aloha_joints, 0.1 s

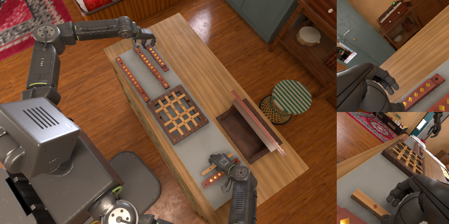R joints 82 68 -111 92 129 -50 -78, 448 -300 50, -7 2 -100, 18 98 0, 22, tips 13 22 105, 20 56 105, 5 57 105, -8 34 56, -18 33 50. L joints 90 60 -100 86 75 -45 25, 614 338 156, 0 0 -100, -99 14 0, 22, tips 12 -22 105, 19 -57 105, 5 -56 105, -8 -34 55, -17 -33 50. Torso joints 732. Base. Camera 215 -252 1041, 24 27 -93, 74 -68 -1
[1.565, 1.054, -1.746, 1.507, 1.308, -0.785, 0.445, 0.28, 0.012, -0.022, 0.105, 0.019, -0.057, 0.105, 0.005, -0.056, 0.105, -0.008, -0.034, 0.055, -0.017, -0.033, 0.050, 1.437, 1.187, -1.931, 1.603, 2.247, -0.871, -1.355, 0.28, 0.013, 0.022, 0.105, 0.020, 0.056, 0.105, 0.005, 0.057, 0.105, -0.008, 0.034, 0.056, -0.018, 0.033, 0.050, 0.732, 0.000, 0.000, 0.000]

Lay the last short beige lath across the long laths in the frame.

[1.565, 1.054, -1.746, 1.507, 1.309, -0.785, 0.445, 0.27, 0.012, -0.021, 0.104, 0.019, -0.057, 0.105, 0.005, -0.056, 0.105, -0.009, -0.034, 0.055, -0.018, -0.033, 0.049, 1.430, 1.182, -1.930, 1.595, 2.252, -0.872, -1.366, 0.27, 0.013, 0.024, 0.104, 0.019, 0.056, 0.105, 0.005, 0.056, 0.105, -0.008, 0.034, 0.056, -0.018, 0.033, 0.051, 0.732, 0.000, 0.000, 0.000]
